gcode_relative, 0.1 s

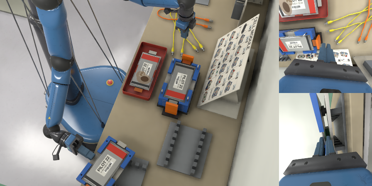R 307 -553 71, 96 -27 -1, -1 0 -100, 10. L 536 101 195, 6 -2 -100, 27 96 0, 4. Base. Camera 704 -1035 1677, -16 46 -87, 95 31 -2

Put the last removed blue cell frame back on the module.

T1 G91 G1 X3.7 Y-1.1 Z-0.3
T2 G91 G1 X0.0 Y0.0 Z0.0 A0.0 B0.0 C0.0 S7.0
